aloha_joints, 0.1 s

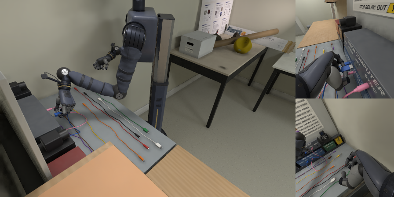R joints -34 7 4 132 62 -57 10, 319 -84 161, 0 87 -50, 100 1 0, 13, tips 17 27 107, 17 67 108, 6 43 74, -10 40 66, -21 39 59. L joints 11 -1 6 107 -53 -110 115, 448 412 151, 38 36 -85, 69 -73 0, 5, tips 18 -32 106, 19 -60 108, 6 -44 67, -10 -42 59, -21 -40 54. Torso joints 762. Base. Camera 58 1108 786, -7 -80 -59, -100 4 6
[0.198, -0.010, 0.109, 1.863, -0.925, -1.916, 2.014, 0.05, 0.018, -0.032, 0.106, 0.019, -0.060, 0.108, 0.006, -0.044, 0.067, -0.010, -0.042, 0.059, -0.021, -0.040, 0.054, -0.586, 0.123, 0.072, 2.307, 1.089, -0.987, 0.171, 0.14, 0.017, 0.027, 0.107, 0.017, 0.067, 0.108, 0.006, 0.043, 0.074, -0.010, 0.040, 0.066, -0.021, 0.039, 0.059, 0.762, 0.000, 0.000, 0.000]

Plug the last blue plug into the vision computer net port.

[0.199, -0.009, 0.111, 1.857, -0.922, -1.909, 2.017, 0.02, 0.018, -0.033, 0.105, 0.019, -0.056, 0.106, 0.006, -0.044, 0.067, -0.010, -0.042, 0.059, -0.021, -0.040, 0.054, -0.585, 0.123, 0.072, 2.307, 1.089, -0.987, 0.171, 0.14, 0.017, 0.027, 0.107, 0.018, 0.068, 0.108, 0.006, 0.044, 0.074, -0.010, 0.040, 0.066, -0.021, 0.039, 0.059, 0.762, 0.000, 0.000, 0.000]
